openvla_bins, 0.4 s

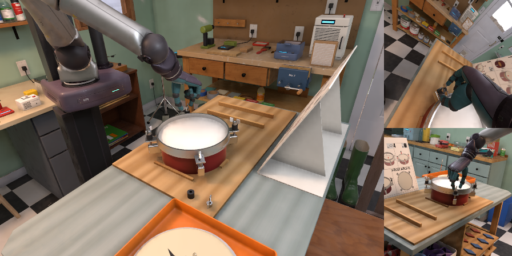R -20 -76 836, 5 87 50, 71 -38 59, 17, tips 15 25 123, 16 69 124, 6 44 69, -10 40 61, -20 39 55. Base. Camera 469, -5 -86 -50

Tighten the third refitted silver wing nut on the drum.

128 128 128 121 12 60 78 128 117 130 127 139 130 128 128 133 128 128 133 127 128 131 128 128 128
